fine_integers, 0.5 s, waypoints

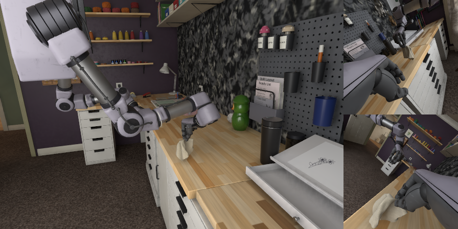R 503 -23 129, -1 34 -94, -7 94 34, 0, tips 15 37 125, 21 50 125, 5 49 125, -12 42 59, -27 39 53. L 379 242 120, 6 -28 -96, -64 72 -26, 19, tips 15 -30 125, 22 -63 125, 5 -64 125, -11 -40 66, -27 -37 59. Base. Camera 76 -855 495, 38 89 -26, 91 -40 -4
50335,-2316,12926,-1025,30855,5468,0,1480,3685,12531,2062,4973,12544,500,4888,12510,-1160,4166,5890,-2740,3877,5339,37909,24207,11983,10677,-28757,4524,1881,1532,-2969,12478,2191,-6333,12532,500,-6367,12496,-1132,-4035,6625,-2701,-3744,5949,0,0,0

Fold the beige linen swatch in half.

47642,-4228,17844,-1900,30646,7016,0,1587,4650,12257,2067,4430,12361,500,4703,12416,-1143,4139,5947,-2717,3884,5332,34107,25001,13101,10652,-28737,4556,1895,1542,-2976,12479,2181,-6329,12533,500,-6373,12493,-1141,-4034,6634,-2730,-3737,5958,-2,-2,0
